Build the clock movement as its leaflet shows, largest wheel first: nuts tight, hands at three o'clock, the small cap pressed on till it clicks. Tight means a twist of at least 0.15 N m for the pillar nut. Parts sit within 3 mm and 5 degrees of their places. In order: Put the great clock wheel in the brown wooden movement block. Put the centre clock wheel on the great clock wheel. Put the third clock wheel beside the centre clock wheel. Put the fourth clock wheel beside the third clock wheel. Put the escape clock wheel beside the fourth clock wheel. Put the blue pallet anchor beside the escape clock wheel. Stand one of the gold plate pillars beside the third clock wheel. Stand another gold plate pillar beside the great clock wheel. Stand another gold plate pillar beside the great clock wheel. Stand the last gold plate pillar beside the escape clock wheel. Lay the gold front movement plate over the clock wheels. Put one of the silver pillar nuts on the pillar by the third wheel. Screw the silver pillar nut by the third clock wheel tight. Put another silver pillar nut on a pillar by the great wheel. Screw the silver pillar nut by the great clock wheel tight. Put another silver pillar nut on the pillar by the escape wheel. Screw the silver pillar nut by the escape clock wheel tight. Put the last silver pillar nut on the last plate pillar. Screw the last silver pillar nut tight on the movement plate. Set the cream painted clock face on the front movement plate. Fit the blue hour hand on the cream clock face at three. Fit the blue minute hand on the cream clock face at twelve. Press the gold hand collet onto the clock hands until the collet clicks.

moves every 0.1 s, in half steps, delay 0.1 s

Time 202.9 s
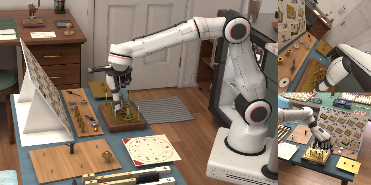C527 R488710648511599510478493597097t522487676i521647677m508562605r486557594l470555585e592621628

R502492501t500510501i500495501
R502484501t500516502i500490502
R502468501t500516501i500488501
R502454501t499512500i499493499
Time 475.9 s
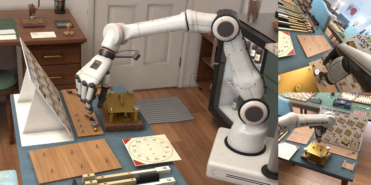C527 R470709622498600498446498416017t521539676i522594678m509562605r486557594l470555584e587623639

R502542500498474500500
R502528501498482499500
R502514501
hold
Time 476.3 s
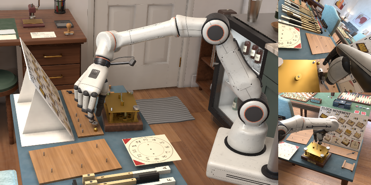C527 R470717621499600497462497408017t521539676i522594678m509562605r486557594l470555584e579628641

hold
hold
R502506501500496500500
R503514503500492502500
R503520503
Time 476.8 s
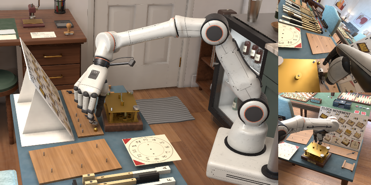C527 R470718621499600497463497407017t521539676i522594678m509562605r486557594l470555584e577629641

R503520503500498500500
R502518501
R502514501
R502508501
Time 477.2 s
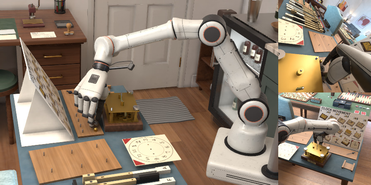C527 R470723622499600497465497406017t521539676i522594678m509562605r486557594l470555584e576630642

hold
hold
Rt500502500i500496500
Rt500504500i500494500
Ri500494500
